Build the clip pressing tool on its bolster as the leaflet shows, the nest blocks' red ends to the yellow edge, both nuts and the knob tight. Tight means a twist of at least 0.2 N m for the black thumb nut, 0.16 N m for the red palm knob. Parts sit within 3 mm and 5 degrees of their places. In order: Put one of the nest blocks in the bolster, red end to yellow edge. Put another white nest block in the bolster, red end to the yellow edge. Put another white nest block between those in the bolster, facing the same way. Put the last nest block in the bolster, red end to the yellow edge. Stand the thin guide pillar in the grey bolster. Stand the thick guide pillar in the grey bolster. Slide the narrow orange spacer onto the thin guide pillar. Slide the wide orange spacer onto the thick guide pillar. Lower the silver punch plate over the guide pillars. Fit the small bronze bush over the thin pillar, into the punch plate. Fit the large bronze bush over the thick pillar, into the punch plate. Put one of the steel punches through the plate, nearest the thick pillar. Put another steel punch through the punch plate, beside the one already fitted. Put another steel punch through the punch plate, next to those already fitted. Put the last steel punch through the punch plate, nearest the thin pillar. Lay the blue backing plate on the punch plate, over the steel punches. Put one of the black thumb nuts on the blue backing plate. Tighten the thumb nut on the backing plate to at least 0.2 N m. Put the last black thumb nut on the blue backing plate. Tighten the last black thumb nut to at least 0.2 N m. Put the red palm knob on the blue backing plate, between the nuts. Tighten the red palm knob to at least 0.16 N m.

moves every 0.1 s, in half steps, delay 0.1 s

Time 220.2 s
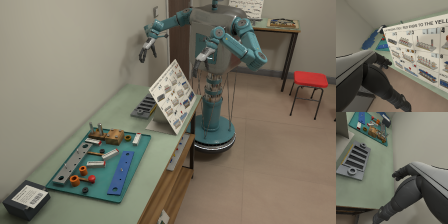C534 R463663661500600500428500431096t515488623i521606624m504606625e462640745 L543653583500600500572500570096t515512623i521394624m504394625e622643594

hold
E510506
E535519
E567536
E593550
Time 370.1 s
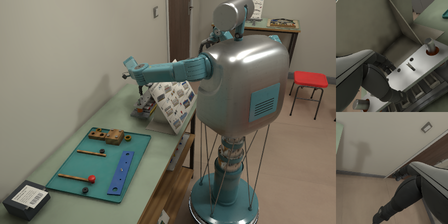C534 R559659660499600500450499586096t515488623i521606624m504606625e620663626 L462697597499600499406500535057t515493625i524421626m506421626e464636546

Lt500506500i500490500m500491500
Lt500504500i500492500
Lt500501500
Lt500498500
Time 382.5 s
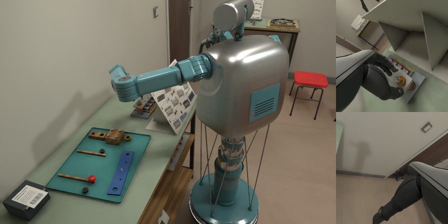C534 R559660660499600500450500586096t515488623i521606624m504606625e620663626 L449683561499600500446500416042t515482624i524425625m507425625e458615475

L478548390500462500500
L477550389500462500500
L478548388499462498500
L477546389499462498500
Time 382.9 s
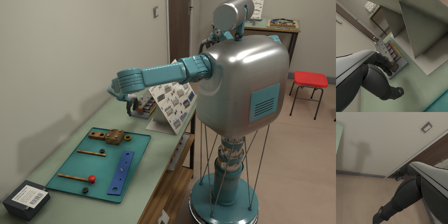C534 R559660660499600500450500586096t515488623i521606624m504606625e620663626 L445692540499600501469500405042t515482624i524425625m507425625e463604466

L478542398500464500500e535502456
L483534418500470500500e533516457
L491526443499480498500e522516472
L495516469497490500500e511508487
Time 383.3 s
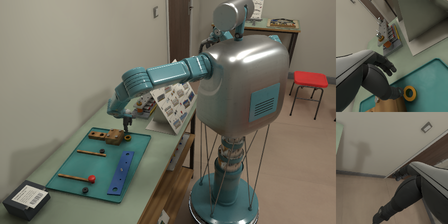C534 R559659660499600500450499586096t515488623i521606624m504606625e620663626 L441700519499600501495501400042t515482624i524425625m507425625e470603457

hold
hold
hold
L502514499t500503500i500497500m500497500
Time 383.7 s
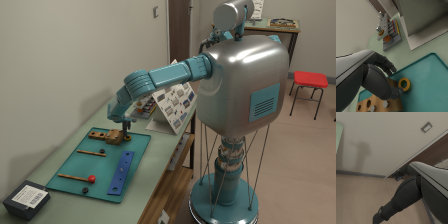C534 R559660660499600500450500586096t515488623i521606624m504606625e620663626 L440702515500600500499500400042t515482624i524425625m507425625e472604456

L500528497e496524501
L497536500e494532502
L498538501e494534502
L500534500
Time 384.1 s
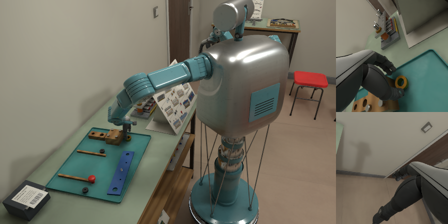C534 R559659660499600500450499586096t515488623i521606624m504606625e620663626 L440707515500600500499500400047t515484624i524422625m507422625e471608456

L502526499
L502516499
hold
hold
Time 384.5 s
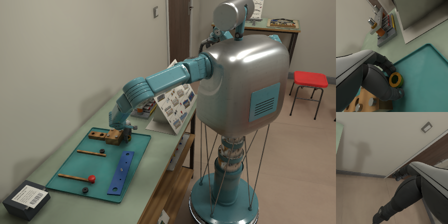C534 R559660660499600500450500586096t515488623i521606624m504606625e620663625 L440713515500600500499500400047t515484624i524422625m507422625e470612457

hold
Lt500494500i500505500m500505500
hold
Li500505500m500505500
Lt500496500i500505500m500505500
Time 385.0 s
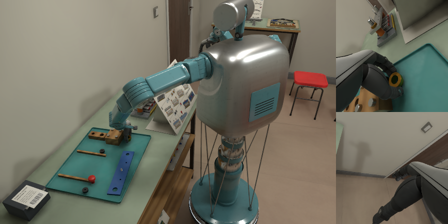C534 R559659660499600500450499586096t515488623i521606624m504606625e620662625 L440713515500600500499500400037t515479624i524427625m507427625e470612457

Lt500496500i500505500m500505500
Li500505500m500505500
Lt501500500i500501500m499500500
Lt501494499i500503499m499502499
Lt501488497i499505498m500505498
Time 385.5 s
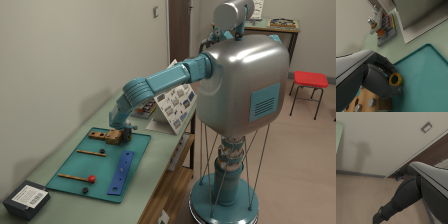C534 R559659660499600500450499586096t515488623i521606624m504606625e620662625 L440713515500600500499500400032t515478625i524431626m507431625e470612457

Lt501484496i499507498m500507498
hold
Li499509499m500507498
Li499509498
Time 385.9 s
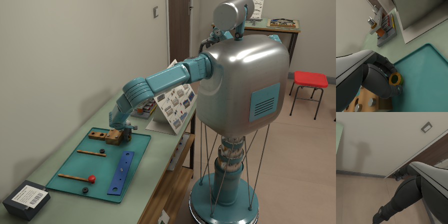C534 R559659660499600500450499586096t515488623i521606624m504606625e620662625 L440713515500600500499500400030t515476624i524431625m506431625e470612457

Lt500488497i499508498m500506498
Lt500491498i499506498m500505498
L500496500m500504499
L500492500t501490498i499505499
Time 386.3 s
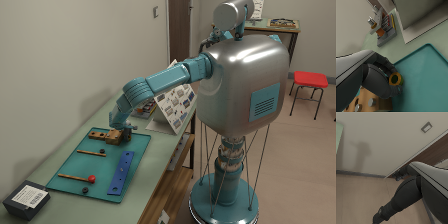C534 R559659660499600500450500586096t515488623i521606624m504606625e620662625 L440713515500600500499500400030t515476624i524431625m507432625e470612457

L502482499
L502468499
L502460499
L502460499t501488498i499507499m500505498
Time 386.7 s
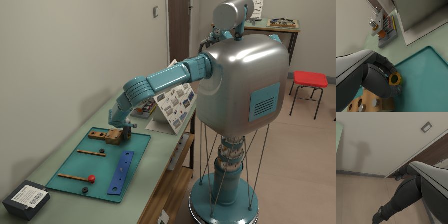C534 R559659660499600500450500586096t515488623i521606624m504606625e620662625 L440709515500600500499500400030t515476624i524431625m507431625e471610456

L500470500t501486497m500506498
L500486500t501485497i499508498m500507498
hold
L500500500502500499500
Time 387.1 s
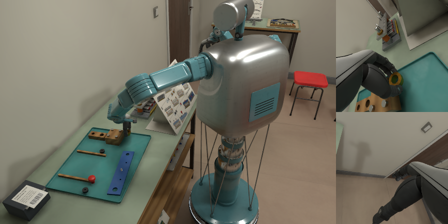C534 R559659660499600500450499586096t515488623i521606624m504606625e620662625 L440703515500600500499499400030t515476624i524431626m507432625e473606454

hold
hold
L498474511
L498452528500502500500
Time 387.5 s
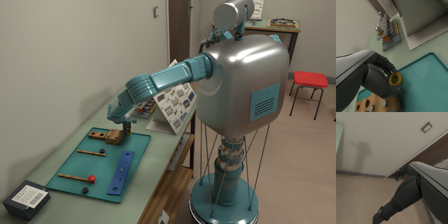C534 R559659660499600500450499586096t515488623i521606624m504606625e620662625 L440703515500600500499500400029t515476624i524431625m507432625e473607454

L497454564500504500500
L493468601500506500500
L493478623499510498500
L492482629500510500500
